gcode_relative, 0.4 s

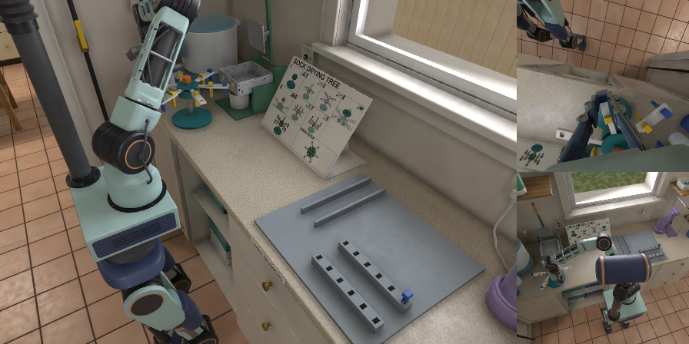R 254 459 183, 0 0 -100, -48 88 0, 19. Base. Camera -50 -762 793, 39 67 -63, 86 -51 0

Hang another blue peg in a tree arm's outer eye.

G91 G1 X0.2 Y0.2 Z-3.7 A0.0 B0.0 C0.0 S0.0
